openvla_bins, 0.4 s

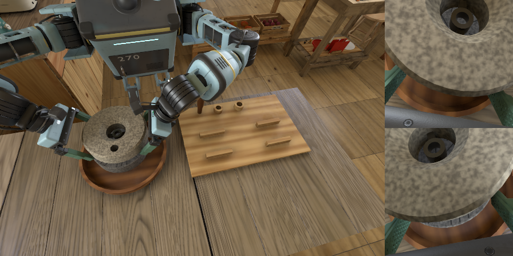R -305 34 559, 54 40 74, 12 84 -54, 110. L -151 20 578, -60 49 63, -13 -84 53, 110. Base. Camera 634, 3 -54 -84

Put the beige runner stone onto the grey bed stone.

120 130 129 128 128 128 255 121 129 129 128 128 128 255 128 128 128
